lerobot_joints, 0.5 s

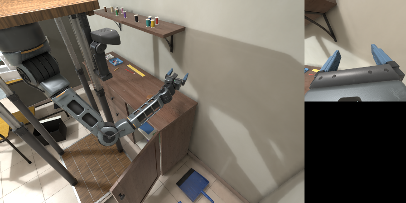R joints -18 34 -64 91 -79 27 -60, 475 668 1114, -38 92 9, 92 38 -9, 94. Torso joints 480. Camera 1036 9 1650, -59 45 -67, 64 76 -5
{"j1.pos": -18.5, "j2.pos": 33.9, "j3.pos": -64.1, "j4.pos": 91.4, "j5.pos": -78.8, "j6.pos": 26.6, "j7.pos": -60.3, "grip.pos": 100, "t1.pos": 479.6}

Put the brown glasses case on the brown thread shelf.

{"j1.pos": -31.6, "j2.pos": 22.6, "j3.pos": -49.6, "j4.pos": 84.3, "j5.pos": -60.6, "j6.pos": 19.1, "j7.pos": -74.8, "grip.pos": 100, "t1.pos": 479.6}
